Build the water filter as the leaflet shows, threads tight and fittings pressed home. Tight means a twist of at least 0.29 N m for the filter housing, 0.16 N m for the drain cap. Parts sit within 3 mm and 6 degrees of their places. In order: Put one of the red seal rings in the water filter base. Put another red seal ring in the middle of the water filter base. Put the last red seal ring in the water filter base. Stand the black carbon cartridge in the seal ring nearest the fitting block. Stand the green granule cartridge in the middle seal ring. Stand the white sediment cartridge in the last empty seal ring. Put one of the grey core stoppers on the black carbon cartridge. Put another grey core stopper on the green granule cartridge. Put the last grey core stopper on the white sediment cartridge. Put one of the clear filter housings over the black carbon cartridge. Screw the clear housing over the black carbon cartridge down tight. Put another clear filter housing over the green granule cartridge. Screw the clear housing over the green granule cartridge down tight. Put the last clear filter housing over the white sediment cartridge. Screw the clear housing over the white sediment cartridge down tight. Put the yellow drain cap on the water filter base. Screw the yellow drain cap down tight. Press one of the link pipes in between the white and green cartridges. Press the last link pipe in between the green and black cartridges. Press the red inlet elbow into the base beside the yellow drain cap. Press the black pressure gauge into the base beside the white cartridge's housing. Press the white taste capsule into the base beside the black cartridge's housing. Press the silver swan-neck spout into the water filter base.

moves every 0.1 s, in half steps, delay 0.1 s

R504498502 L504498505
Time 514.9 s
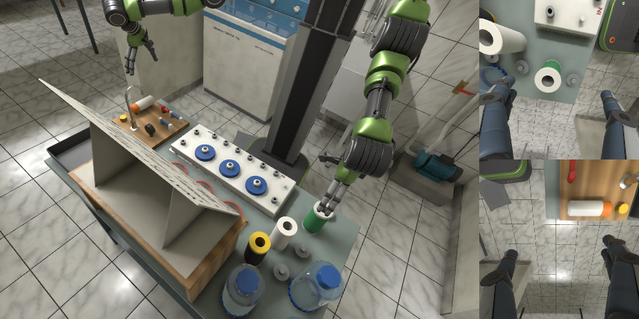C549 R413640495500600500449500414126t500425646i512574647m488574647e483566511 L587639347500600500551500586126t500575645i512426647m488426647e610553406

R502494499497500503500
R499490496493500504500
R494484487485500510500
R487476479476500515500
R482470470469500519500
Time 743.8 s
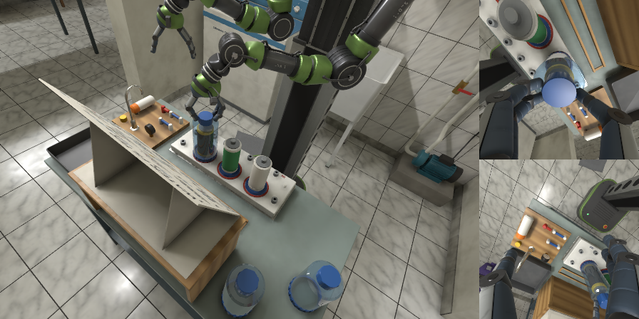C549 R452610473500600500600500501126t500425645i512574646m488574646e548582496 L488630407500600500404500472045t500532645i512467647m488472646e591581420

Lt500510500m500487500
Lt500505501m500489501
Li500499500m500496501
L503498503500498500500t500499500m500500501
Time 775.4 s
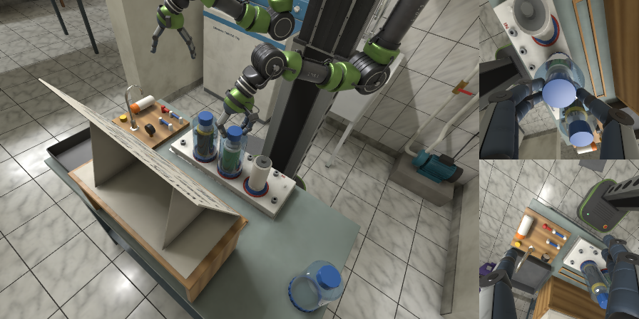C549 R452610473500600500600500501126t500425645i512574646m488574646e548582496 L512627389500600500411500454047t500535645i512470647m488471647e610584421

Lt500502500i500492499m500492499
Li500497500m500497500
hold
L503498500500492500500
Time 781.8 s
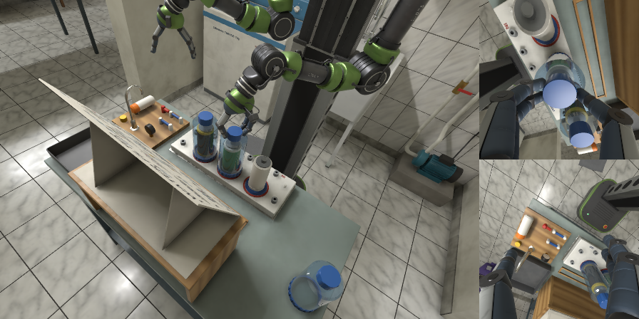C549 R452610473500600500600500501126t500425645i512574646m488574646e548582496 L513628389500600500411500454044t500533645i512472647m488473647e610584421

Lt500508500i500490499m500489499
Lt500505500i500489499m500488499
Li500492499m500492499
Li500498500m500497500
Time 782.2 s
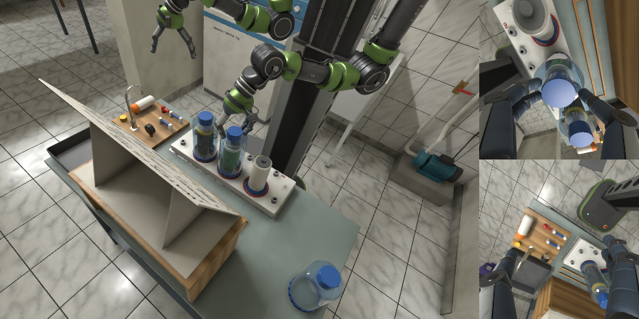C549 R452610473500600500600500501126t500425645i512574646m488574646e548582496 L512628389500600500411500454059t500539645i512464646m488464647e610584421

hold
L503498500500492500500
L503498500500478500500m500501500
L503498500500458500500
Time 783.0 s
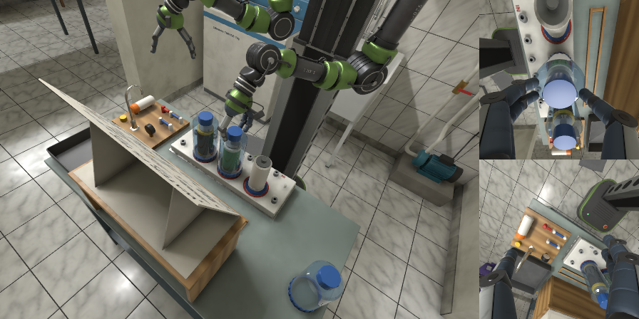C549 R452610473500600500600500501126t500425645i512574646m488574646e548582496 L513628389500600501433501426061t500540645i512462646m488461647e608584421

L500498500499404501500
L500498500497404500500
L500498500499404499500
L501498501499404499500
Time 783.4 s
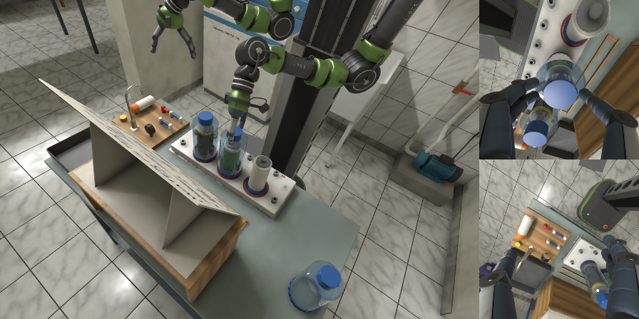C549 R452610473500600500600500501126t500425645i512574646m488574646e548582496 L513628389499600500479500402061t500540645i512462646m488461647e602583420

L501498501500402500500
L503498500500410500500
L503498500499424499500
L503498500499442499500
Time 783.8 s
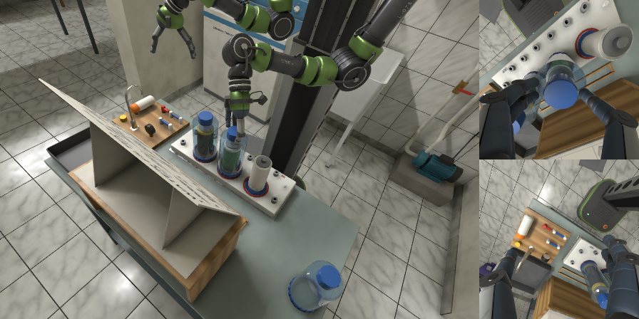C549 R452610473500600500600500501126t500425645i512574646m488574646e548582496 L512628389499600500529501404061t500540645i512462646m488461647e594581419

L503498500499458499500
L503500500500472500500
hold
hold
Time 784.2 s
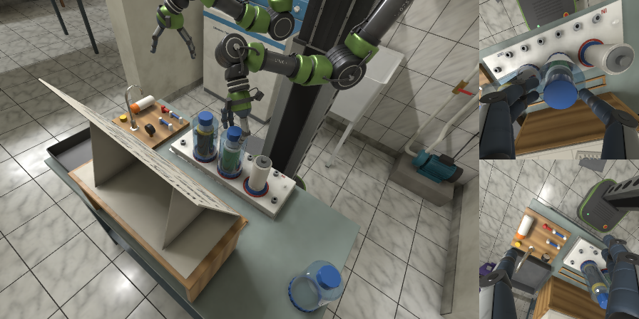C549 R452610473500600500600500501126t500425645i512574646m488574646e548582496 L512628389500600499550500414061t500540645i512462646m488461647e589580419

hold
Lt500495500i500505500m500505500
hold
Li500505500m500505500
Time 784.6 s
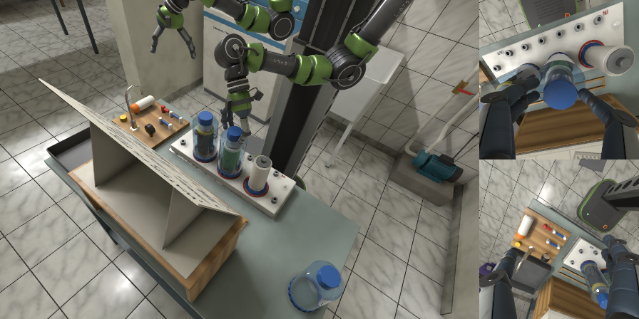C549 R452610473500600500600500501126t500425645i512574646m488574646e548582496 L512628389500600500552500415057t500538645i512464646m488464647e589580418

Lt500495500i500505500m500505500
Li500505500m500505500
Lt500499500i500505500m500505500
Lt500501500i500505500m500505500
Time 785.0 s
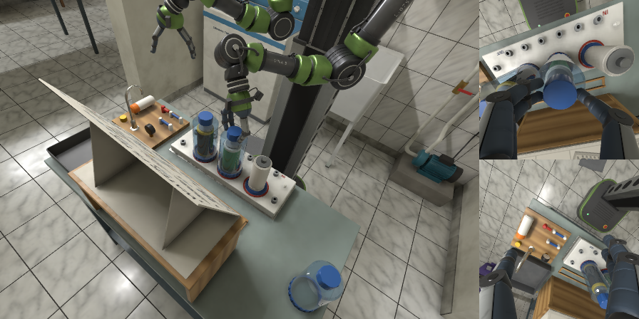C549 R452610473500600500600500501126t500425645i512574646m488574646e548582496 L513628389500600500552500415047t500534645i512469646m488469647e589580418

Li500505500m500505500
Li500505500m500505500
Li500499500m500501500
Lt500494499i500503499m500504499
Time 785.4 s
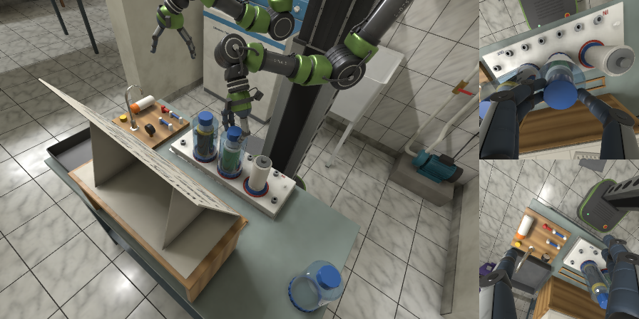C549 R452610473500600500600500501126t500425645i512574646m488574646e548582496 L512628389500600500552500414044t500535645i512473647m488473647e589580418

Lt500487498i500507498m500508498
Lt500484497i500511497m500511497
Lm500511497
L501498501500504500500t500485496i500513497m500513496
L501500501500510500500
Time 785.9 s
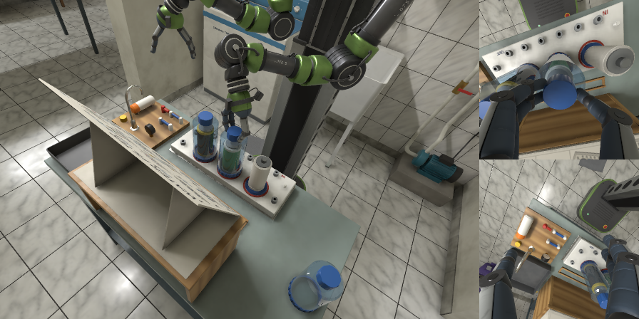C549 R452610473500600500600500501126t500425645i512574646m488574646e548582496 L513628389500600500552500414041t500532645i512474646m488474647e589580418

L501500501500520500500
L501500501500530500500i500512497
L501498501500544500500
L501498501500558500500
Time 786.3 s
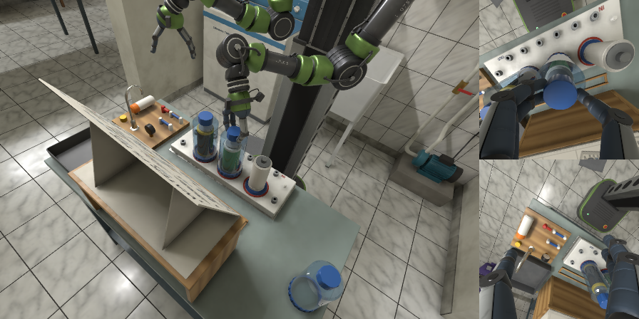C549 R452610473500600500600500501126t500425645i512574646m488574646e548582496 L513628389500600500542500409041t500532645i512474646m488474646e590580419

L501498501500570500500
L501498501499578501500
L501498501499582501500
L501498501500582503500
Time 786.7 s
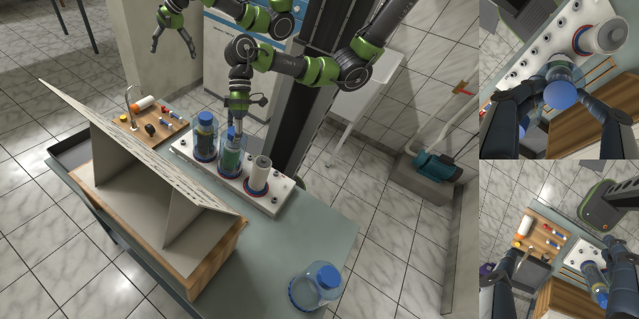C549 R452610473500600500600500501126t500425645i512574646m488574646e548582496 L513628389500600500506500400041t500532645i512474646m488474646e595582420

L501498501500582503500
L501498501499582501500
L501498501499584501500
L501498501499584501500
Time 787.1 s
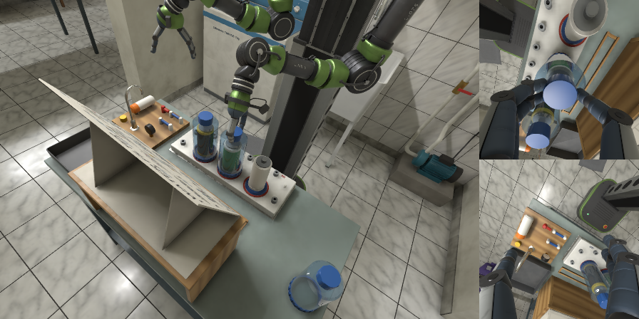C549 R452610473500600500600500501126t500425645i512574646m488574646e548582496 L513628389500600500463500407041t500532645i512474646m488474646e603583421

L501498501501582501500
L501498501501582501500
L500498500499576501500
L500498500499564501500
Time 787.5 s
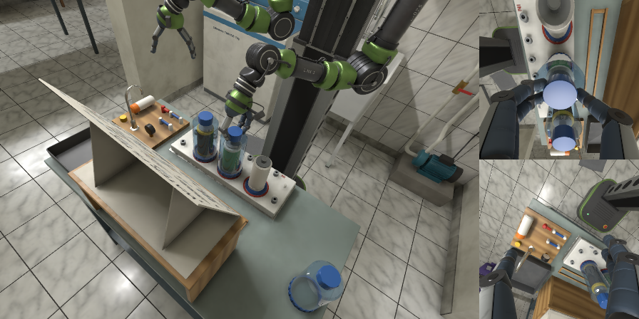C549 R452610473500600500600500501126t500425645i512574646m488574646e548582496 L513628389500600501426501433041t500532645i512474646m488474646e608584421

L499498501499546501500
hold
hold
hold
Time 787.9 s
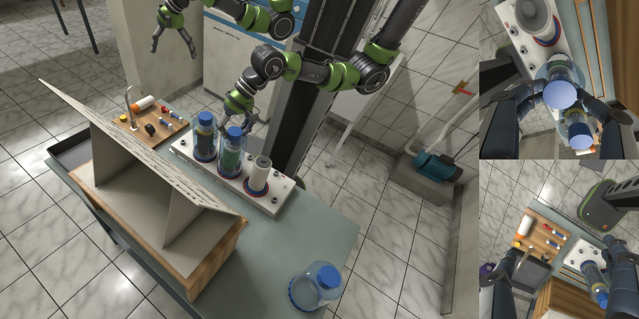C549 R452610473500600500600500501126t500425645i512574646m488574646e548582496 L513628389500600500412500453041t500532645i512474646m488474646e610584421

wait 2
Lt500489498i500510498m500510498
Lt500496499i500503499m500503499
Lt500501500i500499500m500499500
Lt500502500i500498500m500498500
L501498501t500504500i500498500m500498500
Lt500505500i500497500m500497500
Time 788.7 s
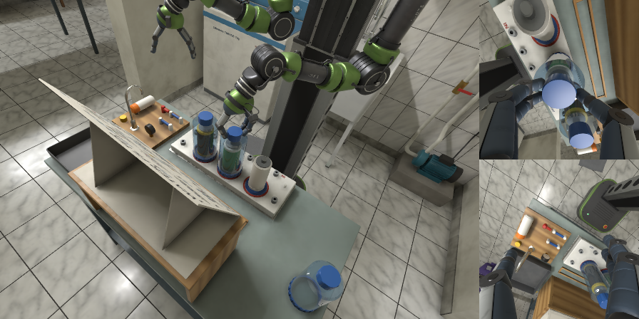C549 R452610473500600500600500501126t500425645i512574646m488574646e548582496 L512628389500600500411500454045t500533645i512471647m488471647e610584421

L501498501500500500500t500506501i500490500m500489500
Lt500504501i500490500m500491500
Li500493500
L504500501i500498500m500498500
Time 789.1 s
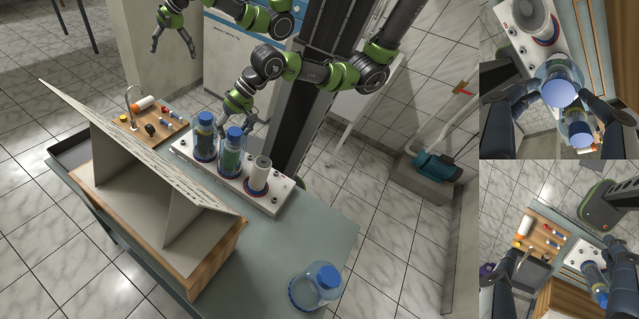C549 R452610473500600500600500501126t500425645i512574646m488574646e548582496 L512628389500600500411500454060t500539645i512462647m488463647e610584421

L504500501500498500500
L504500501500486500500
L503500500500468500500
L501500501500446500500
L501498501500426500500
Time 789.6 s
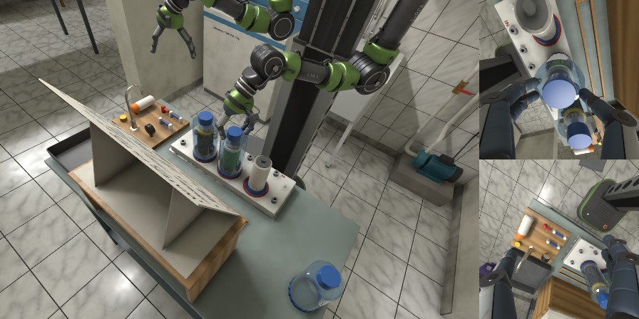C549 R452610473500600500600500501126t500425645i512574646m488574646e548582496 L513628389500600501414500449061t500539646i512461647m488462647e610584421

L501498501499412501500
L501498501499406501500
L501498501499404501500
L500498500500404500500
